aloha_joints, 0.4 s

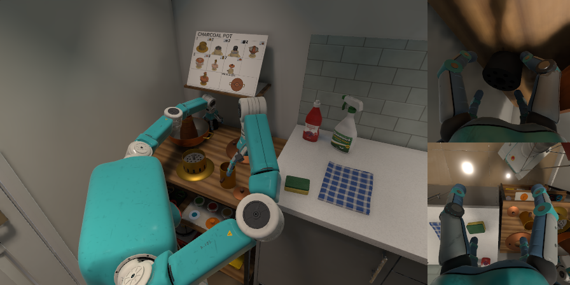R joints 117 31 -56 74 110 -116 -13, 418 -32 343, 0 0 -100, 0 100 0, 126, tips 0 -73 123, 72 0 123, 0 72 123, -72 0 123. L joints 69 74 -74 30 -90 64 -144, 517 776 48, 20 35 -91, -43 -81 -40, 94, tips 0 54 124, 54 0 123, 0 -53 123, -53 0 123. Torso joints 338. Base. Camera 162 -586 882, 20 79 -58, 96 -29 -6
[1.206, 1.294, -1.286, 0.522, -1.579, 1.119, -2.520, 0.74, 0.000, 0.054, 0.124, 0.054, 0.000, 0.123, 0.000, -0.053, 0.123, -0.053, 0.000, 0.123, 2.040, 0.532, -0.973, 1.285, 1.928, -2.021, -0.220, 1.00, 0.000, -0.073, 0.123, 0.072, 0.000, 0.123, 0.000, 0.072, 0.123, -0.072, 0.000, 0.123, 0.338, 0.000, 0.000, 0.000]

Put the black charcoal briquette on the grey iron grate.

[1.176, 1.258, -1.277, 0.457, -1.561, 1.089, -2.559, 0.75, 0.000, 0.054, 0.123, 0.054, 0.000, 0.123, 0.000, -0.054, 0.123, -0.054, 0.000, 0.123, 2.040, 0.531, -0.974, 1.282, 1.927, -2.022, -0.221, 1.00, 0.000, -0.073, 0.123, 0.072, 0.000, 0.123, 0.000, 0.072, 0.123, -0.072, 0.000, 0.123, 0.338, 0.000, 0.000, 0.001]
